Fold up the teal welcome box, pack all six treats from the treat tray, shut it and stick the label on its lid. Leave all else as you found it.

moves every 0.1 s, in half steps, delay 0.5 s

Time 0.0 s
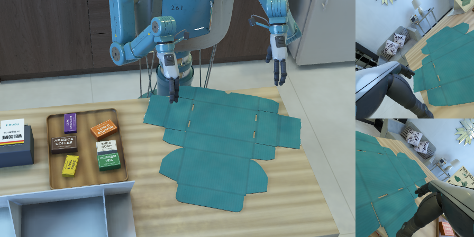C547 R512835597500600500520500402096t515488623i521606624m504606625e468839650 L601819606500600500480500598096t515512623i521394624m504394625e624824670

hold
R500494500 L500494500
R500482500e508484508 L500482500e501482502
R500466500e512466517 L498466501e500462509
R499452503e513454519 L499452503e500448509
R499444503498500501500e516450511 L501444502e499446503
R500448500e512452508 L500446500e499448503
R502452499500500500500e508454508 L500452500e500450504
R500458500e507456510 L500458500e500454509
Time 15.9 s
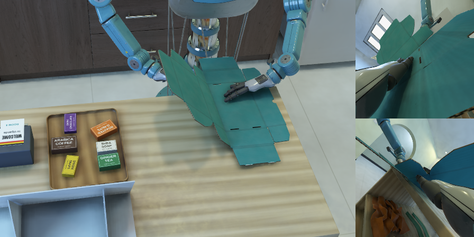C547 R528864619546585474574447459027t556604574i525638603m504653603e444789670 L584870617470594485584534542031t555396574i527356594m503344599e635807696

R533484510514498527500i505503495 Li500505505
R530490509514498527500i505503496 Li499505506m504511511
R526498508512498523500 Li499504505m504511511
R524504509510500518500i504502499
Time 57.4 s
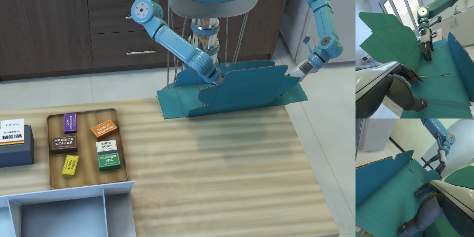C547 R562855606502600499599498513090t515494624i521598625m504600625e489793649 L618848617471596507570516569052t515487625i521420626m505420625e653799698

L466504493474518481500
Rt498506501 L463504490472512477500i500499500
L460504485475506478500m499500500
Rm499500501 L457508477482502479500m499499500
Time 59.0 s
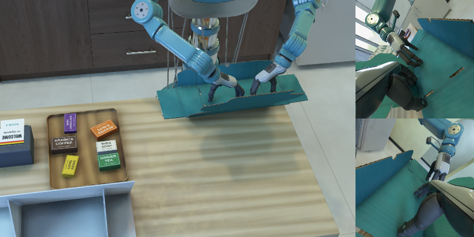C547 R562855606502600499599498513090t515494624i521598625m504600625e489793649 L598851606505596472591507540053t515487625i521420625m504420625e643803694

L537498505525494522500
Rt498507501m500498501 L518498501514496511500
hold
L501502497
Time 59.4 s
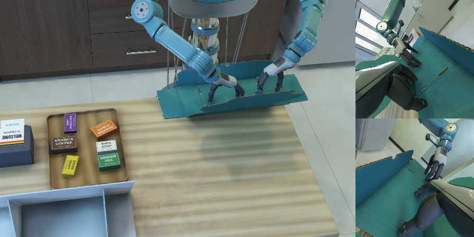C547 R562855606502600499599498513089t515495625i521598625m504599625e489793649 L608848615491597479590517541053t515487625i521420625m505419626e651801700

Rt498508500
L504502500
L528494514
L555488531499502498500
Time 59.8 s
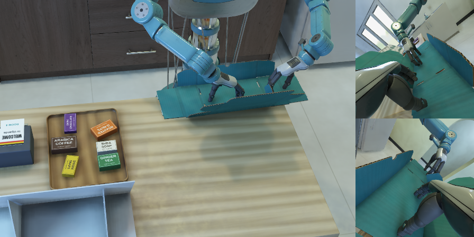C547 R562855606502600499599498513089t515495625i521598625m504599625e489793649 L613848616482598490586521546053t515487625i521420625m505419626e653799699

L564488546494502496500
Rm499497501 L557492560488502492500
L547500571484504489500
Rm499497501 L539508579484504488500
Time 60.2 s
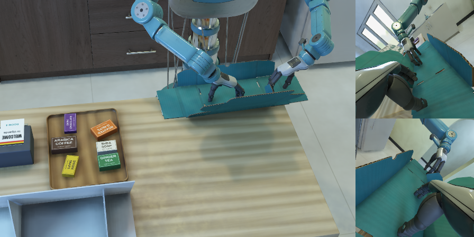C547 R562855606502600499599498513090t515495624i521598625m504600625e489793649 L615847617482598490586521546053t515487625i521420625m505419626e654799700

Rt498509502 L526514580481504487500
Rm500496502 L514518581477504486500
L500522579474504485500
L485528576471502484500
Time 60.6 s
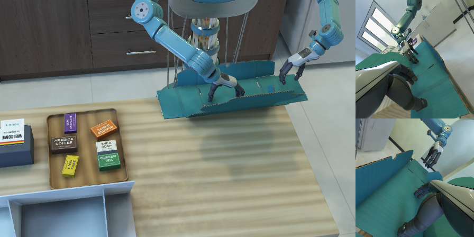C547 R562855606502600499599498513090t515494624i521598625m504599625e489793649 L628845632488597481589519542053t515487625i521420625m505419626e663796715

L468532566472502486500
Rt498509501 L454532551477500488500
L437526517486500493500e455532533
L431516482e449550498
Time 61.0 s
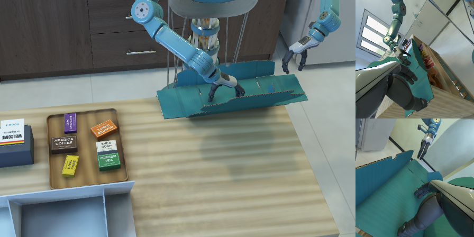C547 R562855606502600499599498513089t515495624i521598625m504599625e489793649 L630849648498593464592517537053t515487625i521420625m505419626e668791737

L457504458496506500500
Rt498509501 L495494448491510500500
Rm500495501 L515490445490512502500
L515488445495510504500m499500499
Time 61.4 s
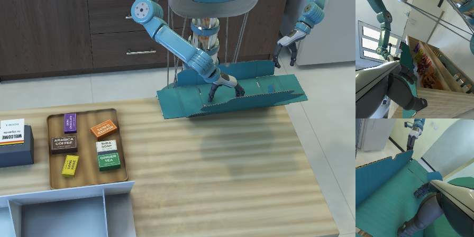C547 R562855606502600499599498513089t515495624i521598625m504599625e489793649 L620854656504587451593515534053t515487625i521420625m505419626e662792750

L502490445507502510500
L487492447519496518500
Rt498510502 L482492453527494521500
Rm500495502 L482494464531496517500
